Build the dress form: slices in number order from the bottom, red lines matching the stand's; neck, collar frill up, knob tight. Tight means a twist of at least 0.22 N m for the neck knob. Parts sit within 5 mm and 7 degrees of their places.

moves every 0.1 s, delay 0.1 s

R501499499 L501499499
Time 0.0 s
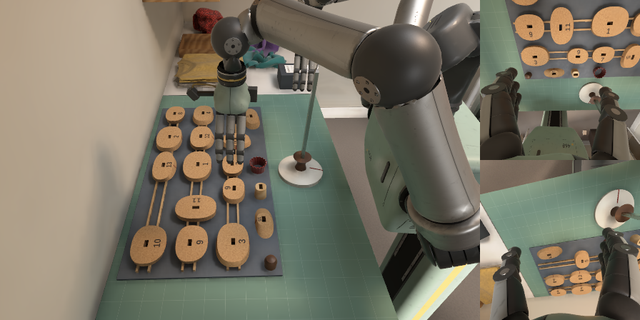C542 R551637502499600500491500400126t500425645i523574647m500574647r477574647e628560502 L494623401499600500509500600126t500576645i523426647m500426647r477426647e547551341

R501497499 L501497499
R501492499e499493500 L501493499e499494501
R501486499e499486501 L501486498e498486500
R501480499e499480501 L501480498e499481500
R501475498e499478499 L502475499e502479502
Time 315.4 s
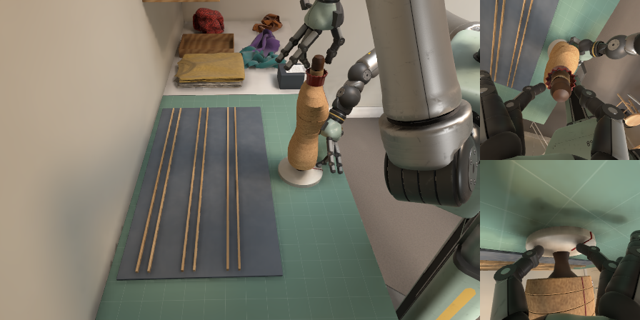C542 R560690457452579461564500423052t500464645i523603629m500534646r477598633e652596516 L549598448500600501593500538046t500533645i523398629m500469647r477397629e542513367

L500500499500450501500
L500499499500449500500
Rr500504496 L500499499500448500500
L500499498500449500500
Rm500497501 L500500498500449500500e494506507
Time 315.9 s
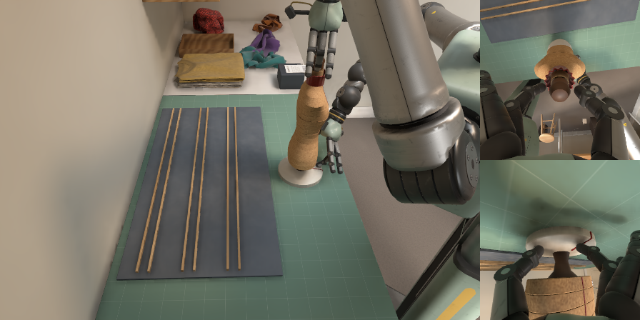C542 R560690457452579461564500423052t500464645i523603629m500534646r477598634e652596516 L549598448500600501510499599046t500533645i523398629m500469647r477397629e534517371

L500500498499448500500e499503504
Rr500504496 L500499499499449500500e502500503
L500499499500449500500e500501503
Rm500498500 L500500498500449501500e501500501
L500500498500448500500e501501501
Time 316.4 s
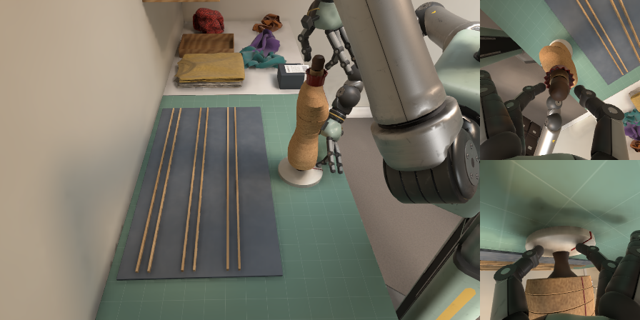C542 R560690457452578460564500423052t500464645i523603629m500533647r477597634e652595516 L549597448500600500423500564046t500533645i523398629m500469647r477397629e532519372

Rr500504497 L500500498500448500500e500501501
L500499498500448500500e501500501
L500499499500449500500e500501502
Rr500504496 L500500499500448500500e501500501
Rm500499500 L500500498500448500500e500500501
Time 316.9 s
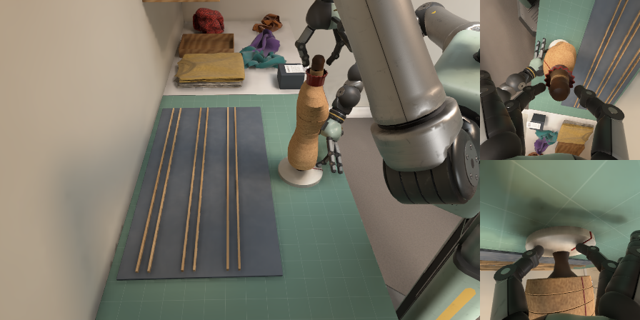C542 R560690457452578460564500423052t500464645i523603629m500534647r477600632e652596516 L549597448500600500404500472046t500533645i523398629m500469647r477397629e533519372

Rr500504497 L500499498500448500500e500500501
Rr500502498 L500499498500449500500e500500501
Rr500504497 L500500498500449501500e499501502
L500500499500449501500e501501501
Rr500501499 L500500499500449500500e500501501
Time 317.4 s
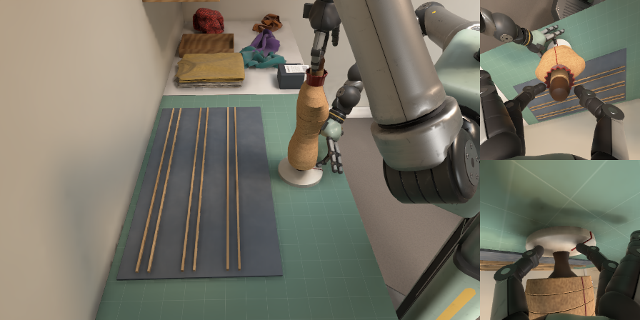C542 R560690457452579460564500423052t500464645i523603629m500534646r477603629e652595516 L549598448500600500470500405046t500533645i523398629m500469647r477397629e532519372

L500499498500452500500e500500500
Rr500501499 L500499498501469500500
hold
L500500499500499500500
hold
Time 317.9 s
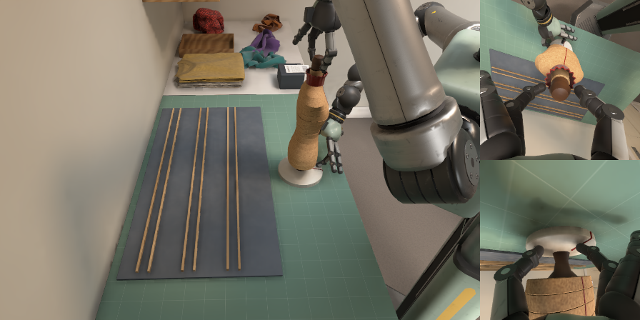C542 R560690457452579460564500423052t500464645i523603629m500534646r477601631e652595516 L549598448500600500526501403046t500533645i523398629m500469647r477397629e532519372

hold
Lt500498500m500502500
L499500498t500495500m500506500
Lt500491500m500509500
Lt500489500m500511500
Lt500490500m500506500
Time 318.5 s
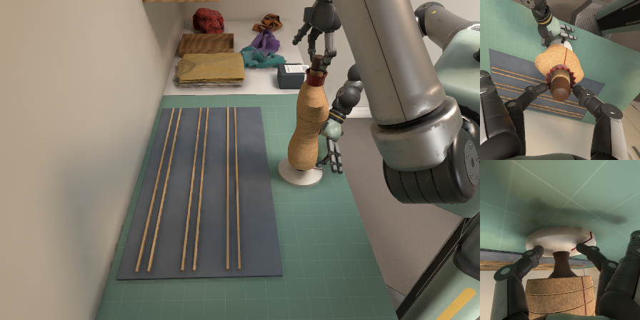C542 R560690457452579460564500423052t500464645i523603629m500534646r477601631e652595516 L549598448500600500526500403037t500529645i523398629m500474647r477397629e532519372

L500500499500503500500t500495500m500506500
Rm500499501 L500500499500522500500t500491497i500501501m500516494r500502502e507496498
L500500499500541500500t500481492i500504503m500531485r500505504
L500499499500549500500t500473487i500507506m500539477r500506505
L500499498500552499500t500475488i500506505m500537479r500506505e513491494
